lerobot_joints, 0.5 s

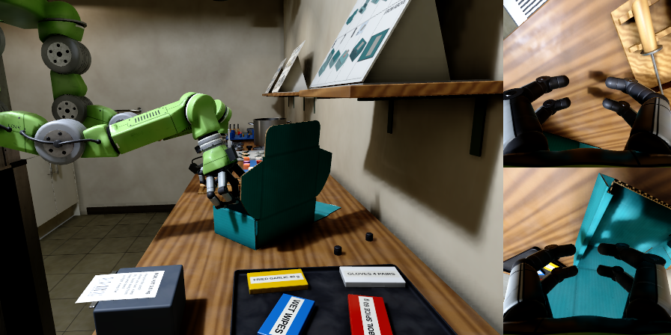R joints -15 -3 61 50 21 -109 -17, 612 -123 99, 35 -16 -92, 44 90 1, 28, tips 18 -22 131, 18 22 131, -18 22 131, -18 -22 131. L joints 6 -1 58 46 55 -137 -72, 525 228 53, -8 -6 -100, 48 87 -9, 47, tips 18 32 131, 18 -32 131, -18 -32 131, -18 32 131. Torso joints 734. Base. Camera 650 -911 361, 0 98 -21, 100 -1 -3
{"right_j1.pos": -14.6, "right_j2.pos": -2.6, "right_j3.pos": 60.7, "right_j4.pos": 49.5, "right_j5.pos": 20.7, "right_j6.pos": -108.8, "right_j7.pos": -16.5, "right_grip.pos": 22, "right_thumb_x.pos": 18.2, "right_thumb_y.pos": -21.9, "right_thumb_z.pos": 130.5, "right_index_x.pos": 18.4, "right_index_y.pos": 21.8, "right_index_z.pos": 130.7, "right_middle_x.pos": -18.4, "right_middle_y.pos": 22.0, "right_middle_z.pos": 130.7, "right_ring_x.pos": -18.4, "right_ring_y.pos": -22.1, "right_ring_z.pos": 130.7, "left_j1.pos": 5.6, "left_j2.pos": -0.9, "left_j3.pos": 58.0, "left_j4.pos": 45.8, "left_j5.pos": 55.3, "left_j6.pos": -137.3, "left_j7.pos": -71.9, "left_grip.pos": 38, "left_thumb_x.pos": 18.0, "left_thumb_y.pos": 31.6, "left_thumb_z.pos": 130.9, "left_index_x.pos": 18.4, "left_index_y.pos": -31.9, "left_index_z.pos": 130.8, "left_middle_x.pos": -18.4, "left_middle_y.pos": -32.1, "left_middle_z.pos": 130.5, "left_ring_x.pos": -18.4, "left_ring_y.pos": 31.8, "left_ring_z.pos": 130.9, "t1.pos": 734.2, "forward.pos": 0.0, "left.pos": 0.0, "turn_left.pos": 0.0}

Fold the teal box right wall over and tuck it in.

{"right_j1.pos": -16.9, "right_j2.pos": 3.3, "right_j3.pos": 57.4, "right_j4.pos": 40.9, "right_j5.pos": 16.2, "right_j6.pos": -110.8, "right_j7.pos": 6.7, "right_grip.pos": 19, "right_thumb_x.pos": 18.2, "right_thumb_y.pos": -20.0, "right_thumb_z.pos": 130.5, "right_index_x.pos": 18.4, "right_index_y.pos": 19.8, "right_index_z.pos": 130.7, "right_middle_x.pos": -18.4, "right_middle_y.pos": 20.0, "right_middle_z.pos": 130.7, "right_ring_x.pos": -18.4, "right_ring_y.pos": -20.2, "right_ring_z.pos": 130.7, "left_j1.pos": 5.6, "left_j2.pos": -0.9, "left_j3.pos": 58.0, "left_j4.pos": 45.9, "left_j5.pos": 55.3, "left_j6.pos": -137.3, "left_j7.pos": -71.9, "left_grip.pos": 38, "left_thumb_x.pos": 18.0, "left_thumb_y.pos": 31.6, "left_thumb_z.pos": 130.9, "left_index_x.pos": 18.4, "left_index_y.pos": -32.1, "left_index_z.pos": 130.8, "left_middle_x.pos": -18.4, "left_middle_y.pos": -32.4, "left_middle_z.pos": 130.6, "left_ring_x.pos": -18.4, "left_ring_y.pos": 31.6, "left_ring_z.pos": 130.9, "t1.pos": 734.2, "forward.pos": 0.0, "left.pos": 0.0, "turn_left.pos": 0.0}
